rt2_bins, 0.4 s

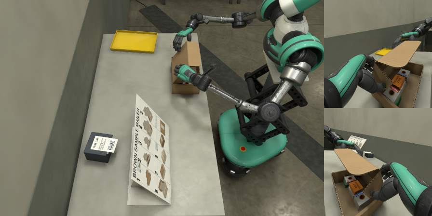R 560 -95 150, 6 61 -79, 76 48 43, 52, tips 15 13 124, 21 81 125, 4 81 125, -12 81 121, -28 83 109. L 561 104 149, 5 -61 -79, -75 50 -43, 53, tips 15 -13 125, 21 -82 126, 4 -80 125, -12 -81 122, -27 -83 109. Base. Camera 678 1224 1208, 1 -63 -77, -100 -1 0

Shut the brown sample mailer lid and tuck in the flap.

0 113 111 159 117 106 113 148 128 134 127 128 124 128 128 126 128 128 127 128 128 127 128 120 129 120 126 99 128 118 128 128 128 128 129 129 128 128 128 128 128 128 128 128 128 128 128 128
